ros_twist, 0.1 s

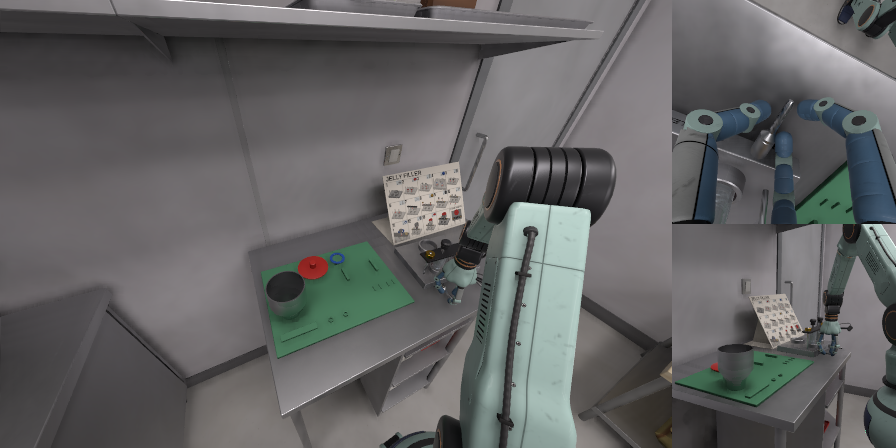R 262 -390 27, 0 0 -100, 18 98 0, 29, tips 0 -22 146, 19 11 146, -20 11 147. Base. Camera 48 167 665, 70 -39 -60, -49 -87 0

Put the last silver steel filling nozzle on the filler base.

twist: {linear: {x: -0.049, y: 0.006, z: 0.002}, angular: {x: 0.00, y: 0.00, z: 0.00}}
gripper: {position: 0.029}
thumb: {thumb_x: 0.000, thumb_y: 0.000, thumb_z: 0.000}
index: {index_x: 0.000, index_y: 0.000, index_z: 0.000}
middle: {middle_x: 0.000, middle_y: 0.000, middle_z: 0.000}
cmd_vel: {linear: {x: 0.000, y: 0.000}, angular: {z: 0.00}}
